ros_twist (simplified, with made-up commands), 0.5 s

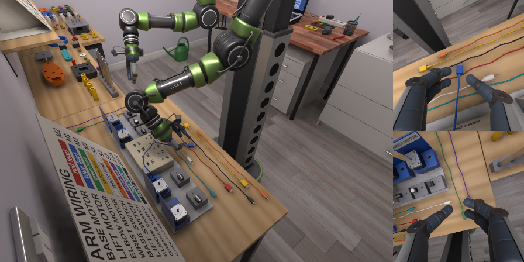R 413 -228 955, 17 4 -98, -23 -97 -8, 20, tips 0 -19 146, 12 18 147, -12 18 147. L 394 144 867, -67 6 -74, 39 88 -28, 26, tips 0 23 146, 12 -21 146, -12 -21 146. Base. Camera 721 663 1502, -43 -57 -70, -81 59 2

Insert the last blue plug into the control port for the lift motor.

right_twist: {linear: {x: 0.000, y: 0.000, z: 0.000}, angular: {x: 0.00, y: 0.00, z: 0.00}}
right_gripper: {position: 0.020}
right_thumb: {thumb_x: 0.000, thumb_y: 0.000, thumb_z: 0.000}
right_index: {index_x: 0.000, index_y: 0.000, index_z: 0.000}
right_middle: {middle_x: 0.000, middle_y: 0.000, middle_z: 0.000}
left_twist: {linear: {x: -0.043, y: 0.007, z: -0.053}, angular: {x: -0.09, y: -0.18, z: 0.25}}
left_gripper: {position: 0.027}
left_thumb: {thumb_x: 0.000, thumb_y: 0.000, thumb_z: 0.000}
left_index: {index_x: 0.000, index_y: 0.000, index_z: 0.000}
left_middle: {middle_x: 0.000, middle_y: 0.000, middle_z: 0.000}
cmd_vel: {linear: {x: 0.000, y: 0.000}, angular: {z: 0.000}}
